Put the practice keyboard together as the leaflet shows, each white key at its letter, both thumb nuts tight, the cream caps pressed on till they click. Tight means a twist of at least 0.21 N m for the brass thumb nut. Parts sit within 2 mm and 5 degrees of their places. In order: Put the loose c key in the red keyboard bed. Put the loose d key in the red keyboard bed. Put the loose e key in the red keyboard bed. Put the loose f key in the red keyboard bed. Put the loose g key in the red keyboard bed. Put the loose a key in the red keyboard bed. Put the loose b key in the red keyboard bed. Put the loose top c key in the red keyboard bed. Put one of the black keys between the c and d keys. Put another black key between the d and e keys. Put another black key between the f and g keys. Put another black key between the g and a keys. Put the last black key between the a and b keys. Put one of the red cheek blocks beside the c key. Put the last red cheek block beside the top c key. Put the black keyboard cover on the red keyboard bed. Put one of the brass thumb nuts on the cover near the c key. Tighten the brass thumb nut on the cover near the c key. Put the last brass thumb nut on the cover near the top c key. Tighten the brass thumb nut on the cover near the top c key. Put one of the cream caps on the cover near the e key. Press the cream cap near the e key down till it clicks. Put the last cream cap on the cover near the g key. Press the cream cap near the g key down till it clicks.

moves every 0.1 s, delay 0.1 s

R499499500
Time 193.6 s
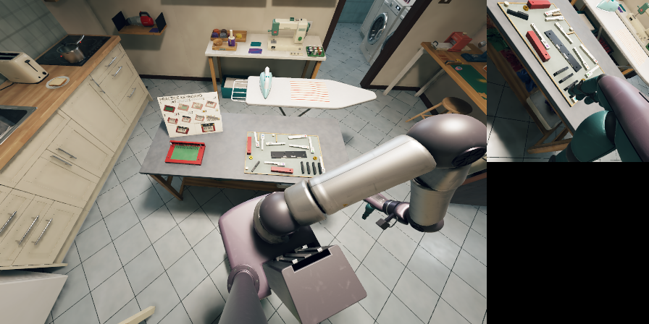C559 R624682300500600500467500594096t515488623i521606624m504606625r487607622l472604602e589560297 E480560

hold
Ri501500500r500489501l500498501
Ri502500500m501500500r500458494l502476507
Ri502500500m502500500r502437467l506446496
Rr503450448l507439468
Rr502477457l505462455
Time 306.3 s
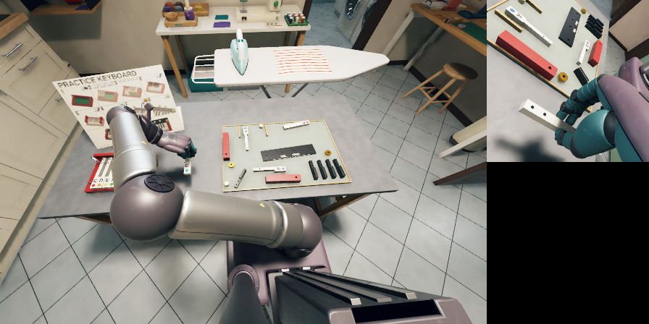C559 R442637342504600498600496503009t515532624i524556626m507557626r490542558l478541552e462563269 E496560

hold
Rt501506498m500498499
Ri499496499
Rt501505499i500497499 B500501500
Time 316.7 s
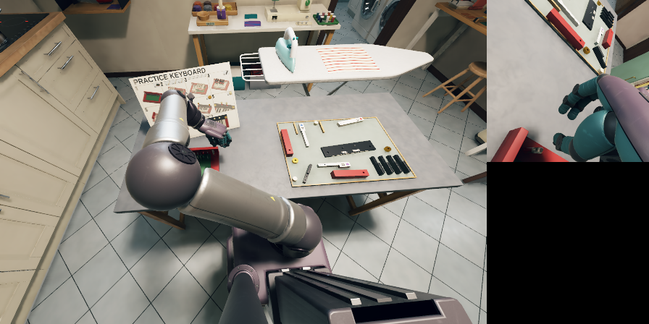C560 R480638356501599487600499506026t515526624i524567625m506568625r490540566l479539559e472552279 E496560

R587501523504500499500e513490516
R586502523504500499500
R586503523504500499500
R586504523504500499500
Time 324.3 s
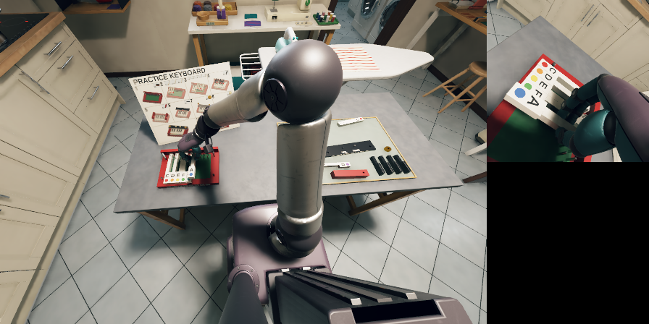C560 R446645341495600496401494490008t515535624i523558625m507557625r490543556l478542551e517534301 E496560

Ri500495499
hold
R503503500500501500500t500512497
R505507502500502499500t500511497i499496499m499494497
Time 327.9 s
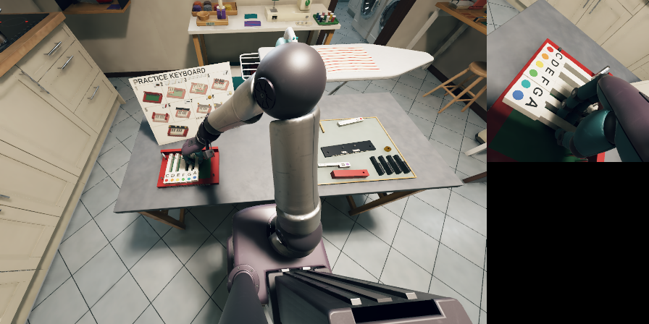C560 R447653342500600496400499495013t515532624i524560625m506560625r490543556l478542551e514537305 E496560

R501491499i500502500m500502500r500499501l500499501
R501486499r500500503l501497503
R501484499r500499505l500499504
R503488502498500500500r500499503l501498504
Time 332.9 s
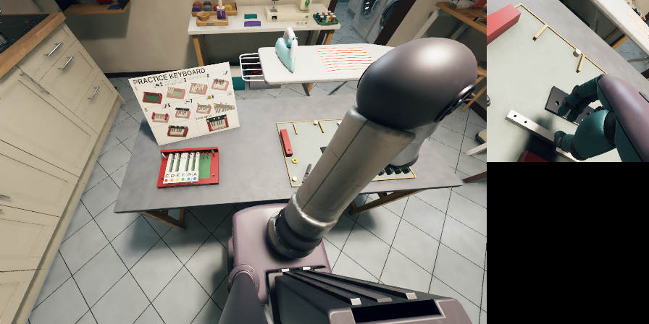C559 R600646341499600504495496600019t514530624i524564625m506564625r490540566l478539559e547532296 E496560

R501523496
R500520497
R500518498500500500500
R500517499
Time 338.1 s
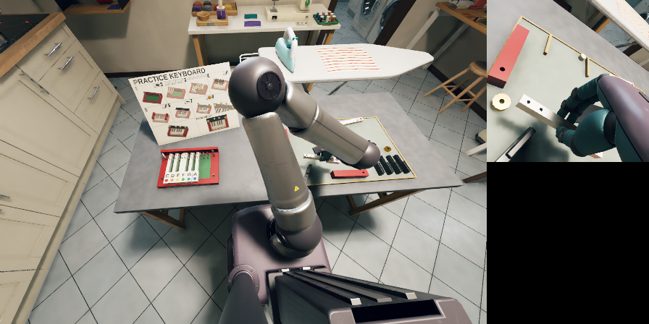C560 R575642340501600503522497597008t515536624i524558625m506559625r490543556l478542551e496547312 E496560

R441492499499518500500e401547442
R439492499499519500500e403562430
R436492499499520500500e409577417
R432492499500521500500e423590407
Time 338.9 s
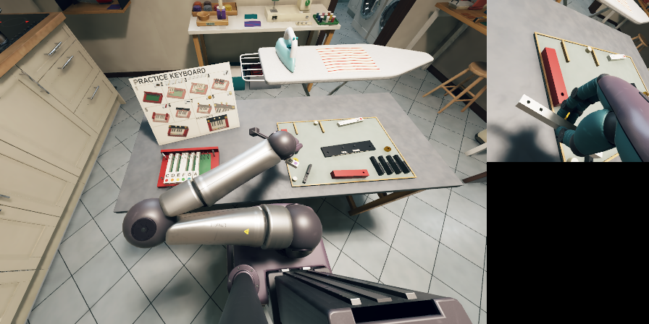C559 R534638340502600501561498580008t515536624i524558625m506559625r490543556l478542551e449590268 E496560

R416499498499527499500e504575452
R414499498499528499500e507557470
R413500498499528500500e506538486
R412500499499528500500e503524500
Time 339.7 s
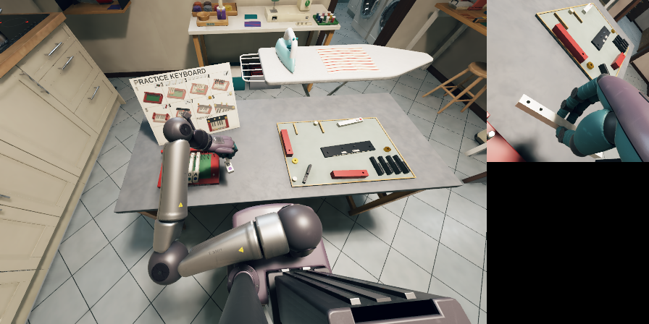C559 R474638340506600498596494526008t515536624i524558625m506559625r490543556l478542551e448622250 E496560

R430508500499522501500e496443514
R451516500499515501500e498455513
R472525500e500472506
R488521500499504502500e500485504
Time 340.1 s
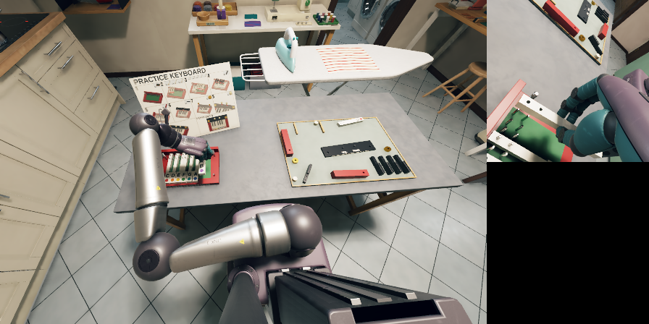C559 R456641340507600497600493507008t515536624i524558625m506559625r490543556l478542551e448610253 E496560

R497513500e500492502
Re500496501
hold
R501500499
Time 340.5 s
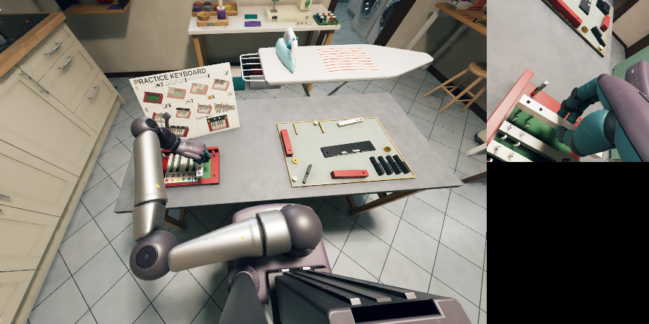C559 R454646340505600496600495505008t515536624i524558625m506559625r490543556l478542551e448607254 E496560

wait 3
Rt502514495
hold
hold
R502503499e500497501
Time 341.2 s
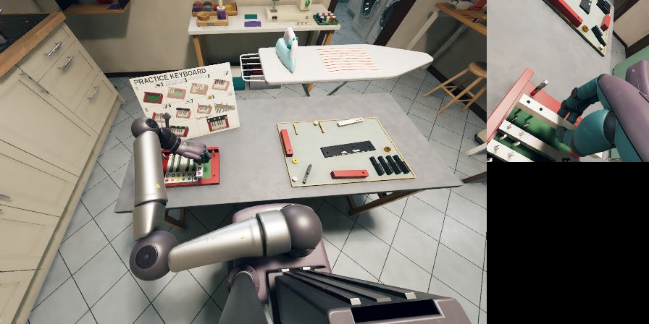C559 R454646340505600496600495505008t515536624i524558625m506559625r490543556l478542551e448606254 E496560

R502506498499501499500e501494499
R502508498e501492500
R501506499e501492500
R501505499500501500500e501491500
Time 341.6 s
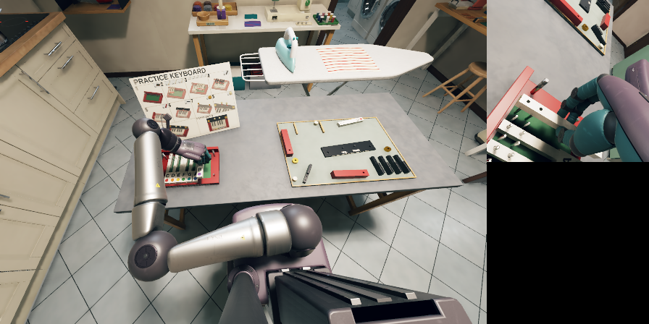C559 R454647340506600495600495505008t515536624i524558625m506559625r490543556l478542551e448604253 E496560

R501504499e501490501
R501503499e501490501
R501503500e501490502
Re501492501
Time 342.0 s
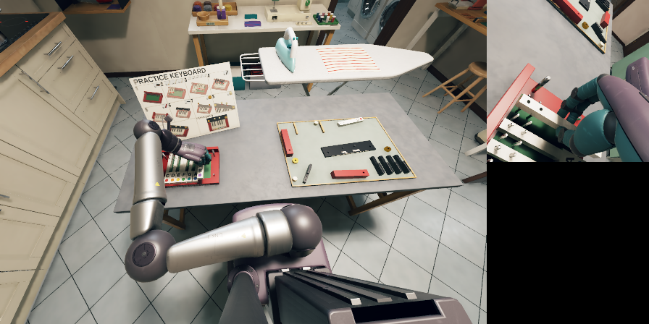C559 R454649340506600495600494504008t515536624i524558625m506559625r490543556l478542551e448600254 E496560

hold
hold
hold
R502502500
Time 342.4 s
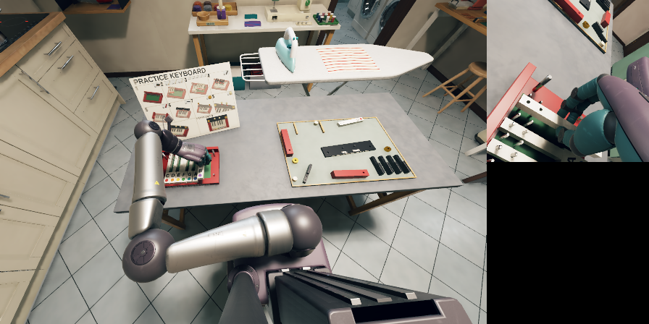C559 R454650340506600495600494504008t515536624i524558625m506559625r490543556l478542551e449599254 E496560

R502504500500499500500
R502507499
R501507499500500500500
R500507499500502500500
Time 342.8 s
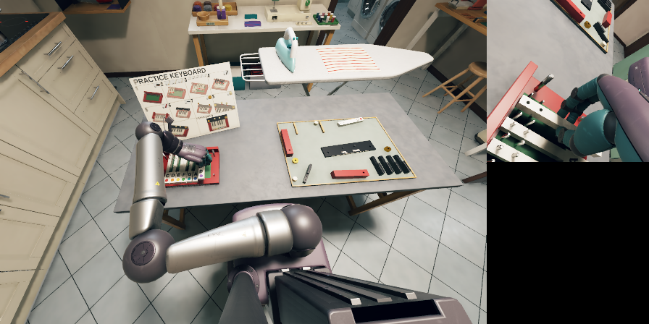C559 R455651340506600495600494505008t515536624i524558625m506559625r490543556l478542551e449600253 E496560

R500505499
R500503499500502500500
Rt502511497i499495499m500494498
R500500500500500501500t501504499i500498499m500498499
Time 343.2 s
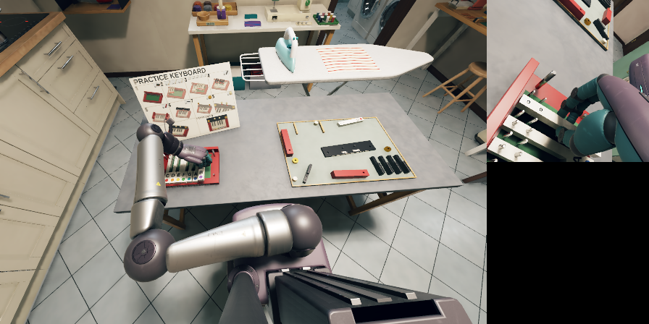C559 R454653340506600495600494502008t515536624i524558625m506559625r490543556l478542551e448601254 E496560

R499500500500499501500t500499500i500501500m500501500
Rt500498500i500502500m500502500
R500498499500499500500
R501494499
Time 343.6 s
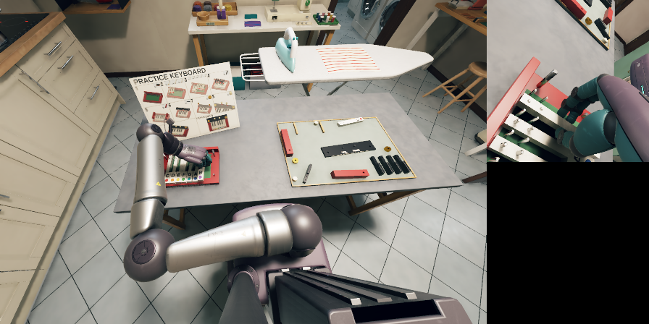C559 R454653340505600495600495503012t515534624i524560625m506561625r490543556l478542551e448600254 E496560

R501489499
R501486500
R500486501t500499500i500501500m500501500r500499502l500499501
R497490506497500501500r500498506l500498505
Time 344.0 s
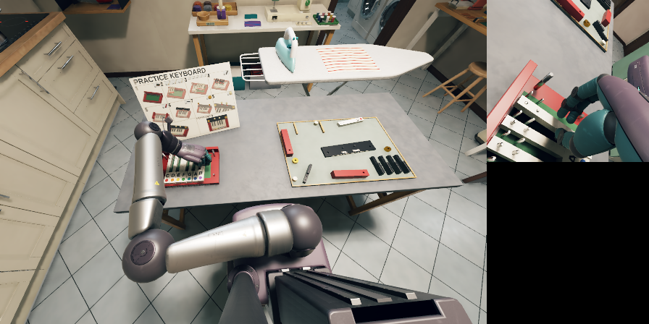C559 R454650340505600495600495504012t515533624i524560625m506561625r490543556l478542551e449599254 E496560

R494495511493499502500t500498500r500498504l500499504e499487523
R491500515490499503500i500501500r500498506l501499506e500481533
R491502516489499504500r500499505
R494505512l501499504
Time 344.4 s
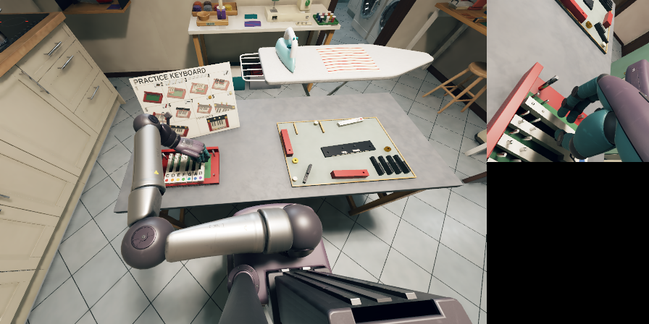C559 R451649343503599488600497505015t515531624i524562625m506562625r490540562l478539557e449595259 E496560

R497507506496499502500r500500502l500500502
R499509501r500500501
R500509499r500500501
R501507499
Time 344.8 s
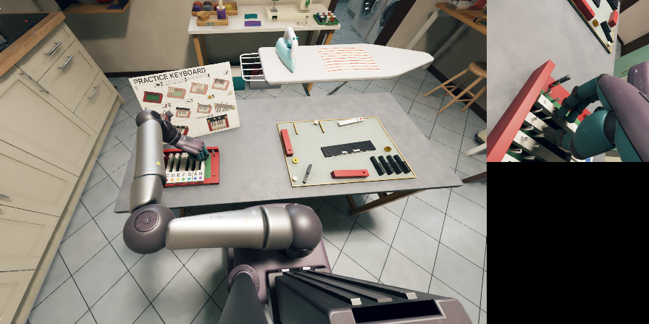C559 R450651345501598482600500506016t515531624i524562625m506562625r490540566l478539560e449593266 E496560

hold
hold
hold
R501486500
R503472501
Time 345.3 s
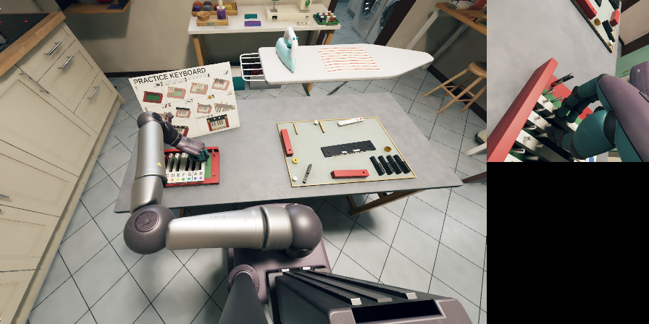C559 R450652345501598482600500506016t515531624i524562625m506562625r490540566l478539560e449593266 E496560

R512459504501497501500
R526457508501494501500t500493500i500507500m500507500e507477494
R547468514501488502500t500490500i500511500m500511500e507478490
R566482520502483503500t500491500e507480489
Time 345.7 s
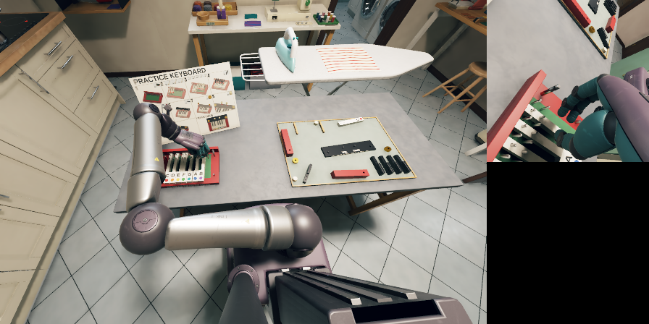C559 R455640347501599483600501510023t515528624i524565625m506566625r490540566l478539560e451586264 E496560

R578494524502480504500e508479491
R583499526503478503500e509478496
R584500526503478503500e511475503
R585500526503478503500e513471510
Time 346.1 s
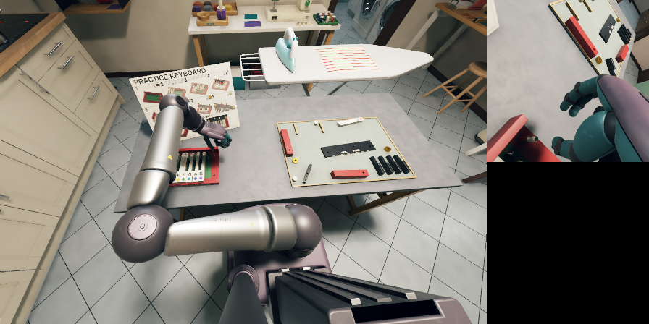C559 R475638354500599485596504528036t515521624i524573625m506573625r490540566l478539560e453580262 E496560

R585500526503478503500
R585500526504478502500
R585501526504478502500
R585501526504478502500
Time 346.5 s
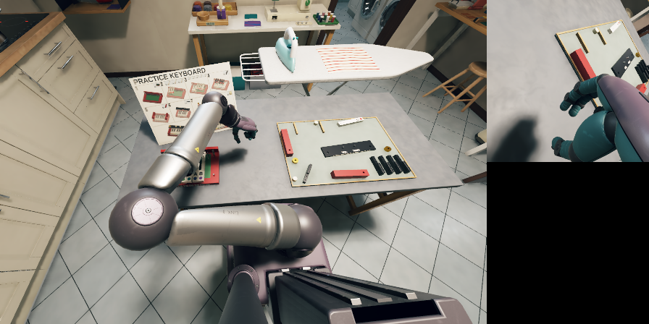C559 R506638363500599488584507554037t515521624i524573625m506573625r490540566l478539560e461565271 E496560

R585501526504478502500
R584501526504478502500
R583501526504478502500e578444550
R581500526504478502500e584453548
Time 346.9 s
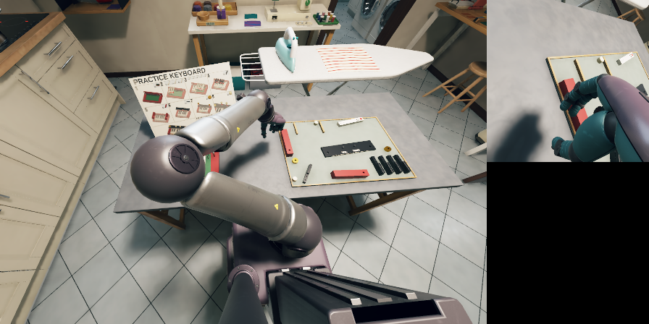C560 R530638371499600490570508571037t515521624i524573625m506573625r490540566l478539560e474551282 E496560

R579500525504480501500e581466545
R575500524504481501500e576477541
R572500523504482501500e568488539
R569500522505482501500e564495537
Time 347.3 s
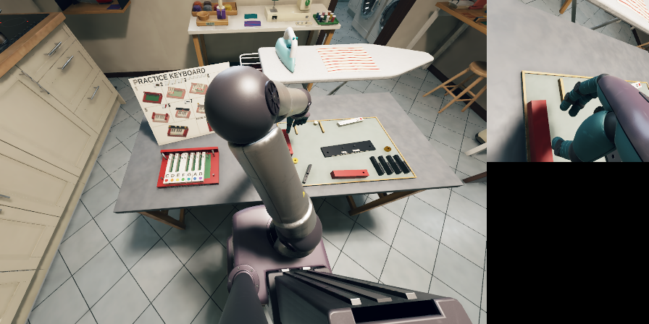C560 R555639379499600492551507586037t515521624i524573625m506573625r490540566l478539560e500538298 E496560

R568501522505482501500e562501535
R572502523505481501500e564507537
R578503525504480501500
R582505527504479501500
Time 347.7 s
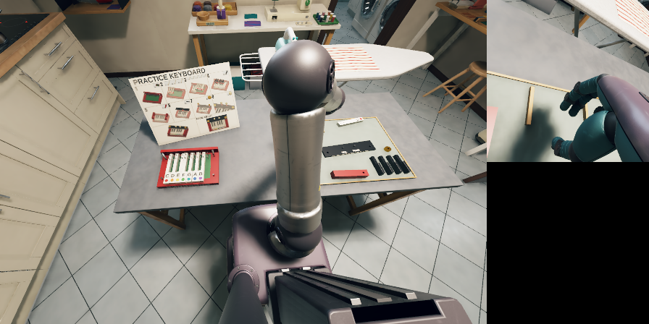C560 R581640387499600496530504595037t515521624i524573625m506573625r490540566l478539560e526539313 E496560

R584506527504478501500
R584507527505478501500
R585508527505478501500e576548536
R585508527505478501500e579557531
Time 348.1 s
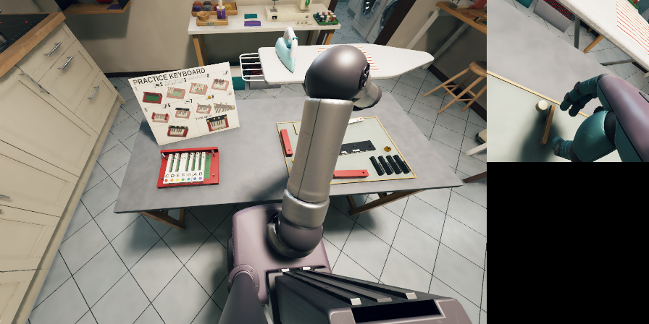C560 R604642394499600498508502600037t515521624i524573625m506573625r490540566l478539560e543547323 E496560

R582509526504478501500e581565524
R571508521504481501500e575563514
R556507516503485500500
R535504509503491500500
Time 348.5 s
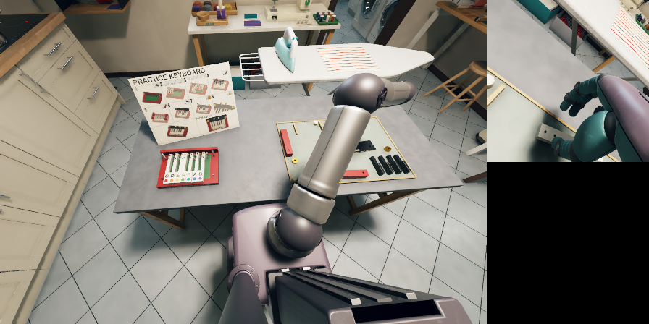C560 R633645403498600502482498598037t515521624i524573625m506573625r490540566l478539560e573570332 E496560

R517501504
hold
hold
R500500499500500500500
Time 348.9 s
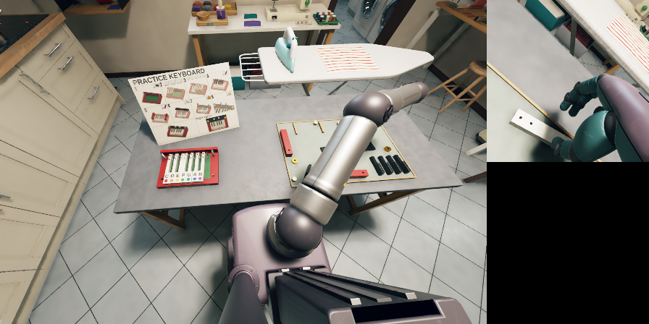C560 R639646405498600504476496597037t515521624i524573625m506573625r490540566l478539560e578575332 E496560

hold
hold
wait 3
R498498499
hold
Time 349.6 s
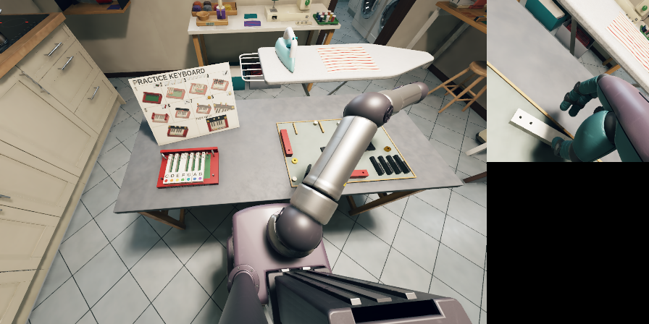C560 R640646405498600504476496597037t515521624i524573625m506573625r490540566l478539560e578576332 E496560

hold
hold
hold
R499508498
R500518497501500499500
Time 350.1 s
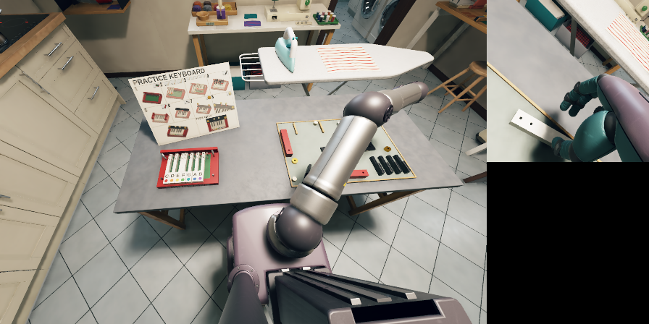C560 R639646405498600504476496597037t515521624i524573625m506573625r490540566l478539560e578575332 E496560

R500525496
R500525497
R499524498
R498522499t500506500i500495500m500494500
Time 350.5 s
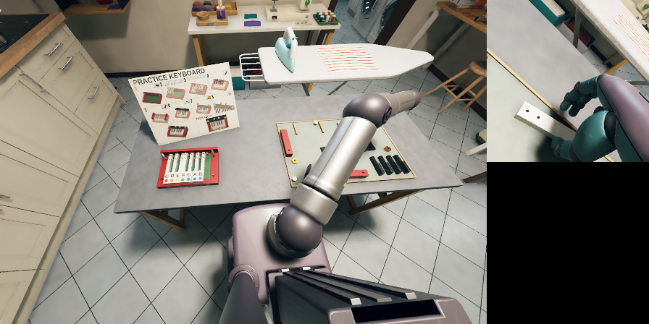C560 R640655404499600504476495597037t515521624i524573625m506573625r490540566l478539560e579578332 E496560

R499516499t500502500i500499500m500499500
R499508499t501510498i499496499m500496499r500500498l501500499
Rt500504500i500496500m500495500r500500501l501500500
Rt500502501m500496501r500500501
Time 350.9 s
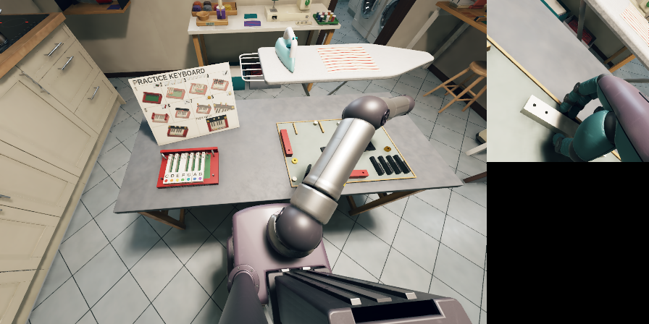C560 R640659404499600504476495597024t515529623i523568625m506568625r490540565l479539559e580579333 E496560

Rt500500501m500496501r500500501
Rt500503500i500496500m500496500
Rt500505499i499498500m500496499r500500499
Rt501515496i499493498m499493497r500500497l500500498
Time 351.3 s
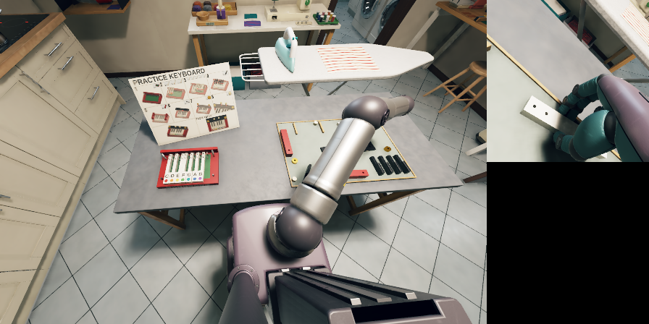C560 R640659404499600504476495597021t515529624i524565625m506564626r490540566l479539560e580579333 E496560

Rt502523492i498490497m499489495
R499497499t502520493i499491497m499490495r500500497l500500497
R500487499t501519494m500490496r500500497
R500475499t501517495r500500497l501500498
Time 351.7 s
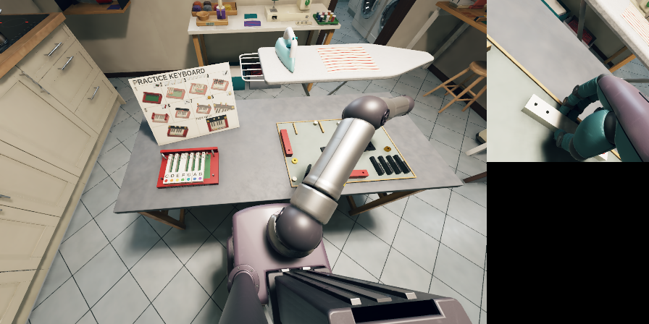C560 R639659404499600504476496597017t515531624i523564625m506563625r490540562l479539556e579579333 E496560

R500465500t501516495i499492498m500491497r500500497l501501498
R499463500t501515495i499493498m500492497r500500497l501501498
R499473499t501514495l500500498
Rt500513496i499494498m500493497r500501497l500500498
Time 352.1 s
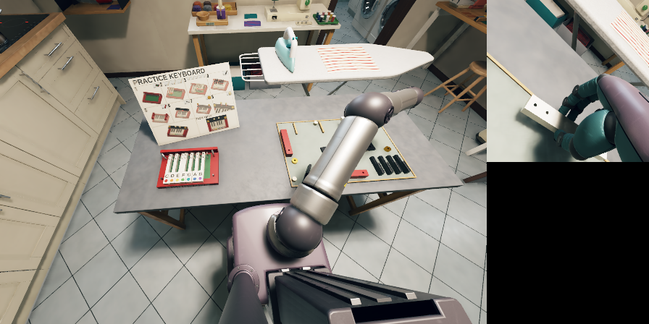C560 R640649405499600505476495597018t515531624i523564625m507563625r490540559l479540554e579576331 E496560

Rl500500498
Rl500501498
Rr499501499
hold
R493497497500502500500e490494503
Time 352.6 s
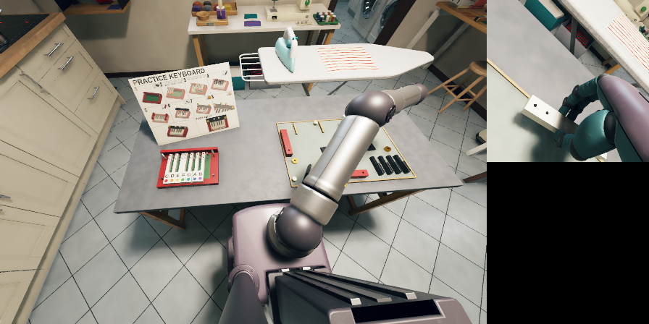C560 R640647404499600504476495597018t515531624i523563625m507563625r490541557l479541551e578574331 E496560

R481495493499506500500t501514496r500502499l500501499
R463492487499512500500
R444488480499517500500
R431486473499522500500
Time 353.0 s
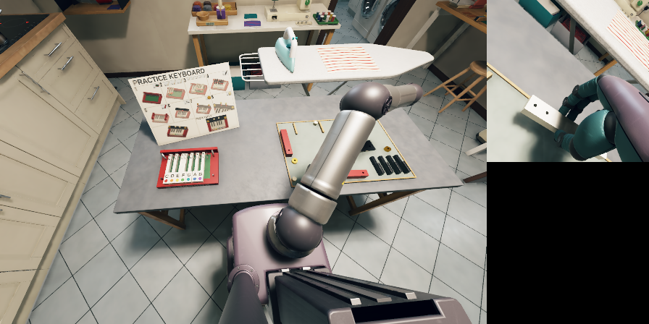C560 R630645401499600504487496599018t515531624i523564625m507563625r490543556l478542551e567564331 E496560

R423486469498524500500e422440473
R420488468498525500500e422447466
R420489468498525500500e425454460
R420490468498525500500e430460454
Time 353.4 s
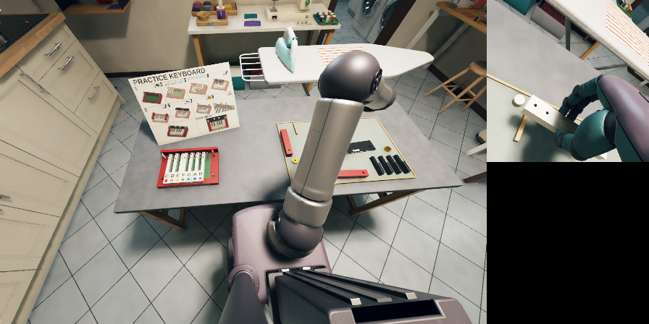C560 R609641394500600503511497599018t515531624i523564625m507563625r490543556l478542551e548548324 E496560

R420491468498526500500
R425493470498524500500e443474449
R433495473498522500500e450483455
R441496477499519500500e452491463
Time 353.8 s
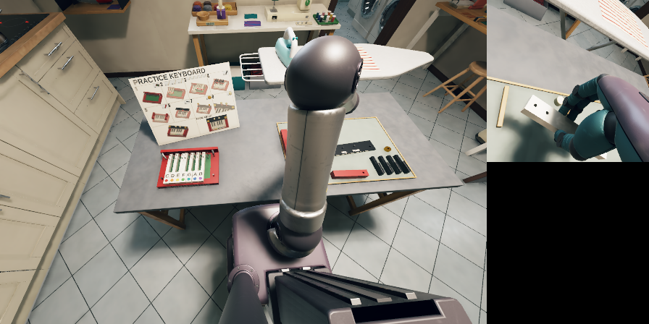C560 R583639384500600501539498592018t515531624i523563625m507563625r490543556l478542551e526536309 E496560

R446498480499518500500e445500471
R447498481499517499500e438508474
R448498480499517499500e432515475
R444497479499518499500e426522470
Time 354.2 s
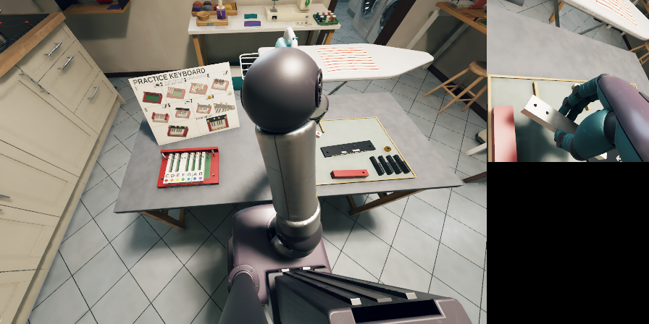C560 R564638377501600500556499583018t515531624i523563625m507563625r490543556l478542551e510534297 E496560

R439497477499520499500e420532464
R432497474499523499500e413545456
R427497472499525498500
R424497471499526498500
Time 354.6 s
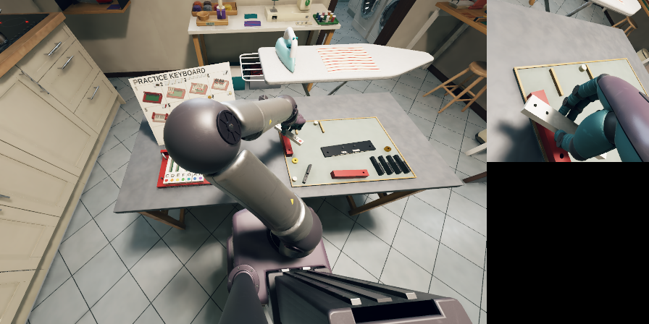C560 R541638369501600499576500565018t515531624i523563625m507563625r490543556l478542551e477548283 E496560

R422497471499526498500
R421498470499526499500
R420498470499526499500
R420498470499526499500
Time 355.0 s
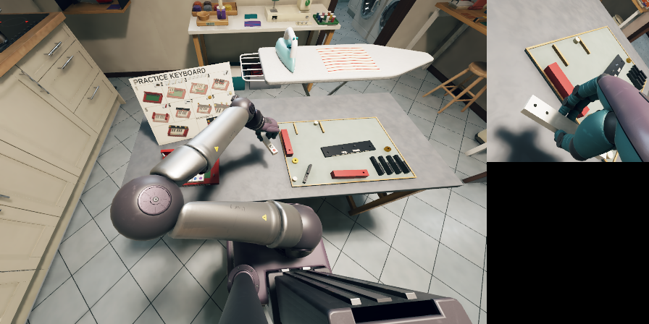C559 R515637360502600499592498540018t515531624i523563625m507563625r490543556l478542551e458569266 E496560

R420499470498526499500
R426499471498524499500
R438499476498520499500e490526489
R455499482498515499500
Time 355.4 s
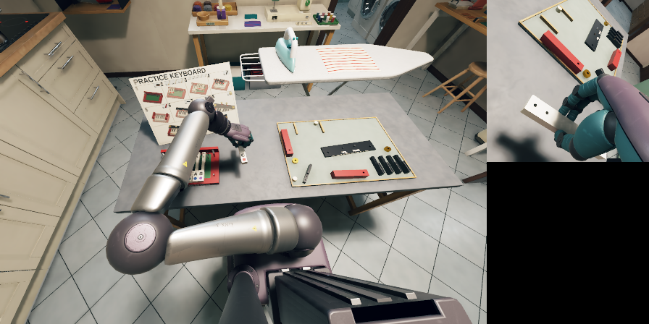C559 R491637351503600498599497514018t515531624i523563625m507563625r490543556l478542551e453580258 E496560

R474500490
hold
hold
hold
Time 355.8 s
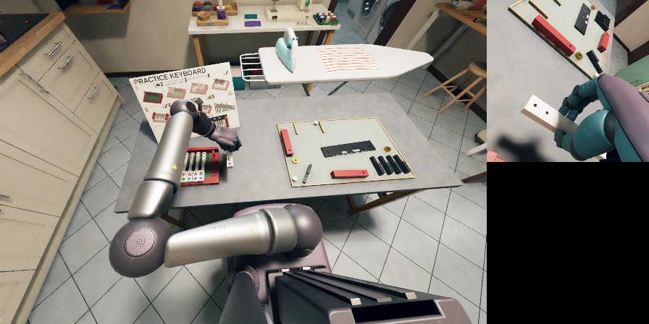C559 R484637348504600496600497506018t515531624i523563625m507563625r490543556l478542551e452583257 E496560

hold
hold
hold
R501500500
R502500500
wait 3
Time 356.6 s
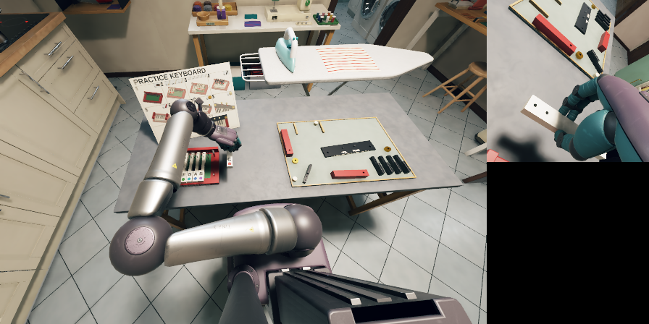C559 R484637349503600496600497506018t515531624i523563625m507563625r490543556l478542551e452583258 E496560

hold
B499507500
B497521501
Ri500495499m499493497 B495536503
B493546504
